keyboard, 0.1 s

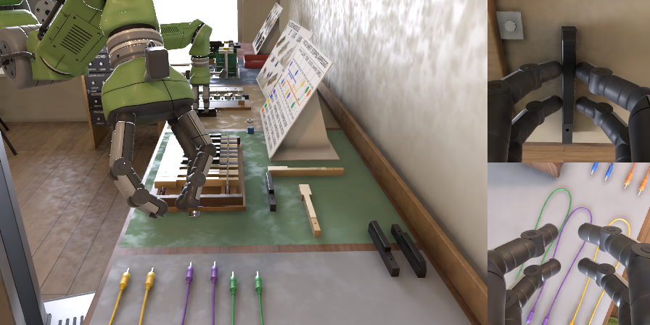R -77 225 394, 23 85 -48, -90 0 -44, 17, tips 19 -16 147, 18 16 146, -18 16 146, -18 -16 147. L -148 455 1441, 0 100 0, 2 0 -100, 10, tips 18 13 147, 18 -14 147, -18 -13 147, -18 15 146. Base. Camera 486, 0 42 91, 100 0 0

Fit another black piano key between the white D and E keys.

L> x7 thumb 0 2 0 middle 0 2 0 ring 0 -1 0
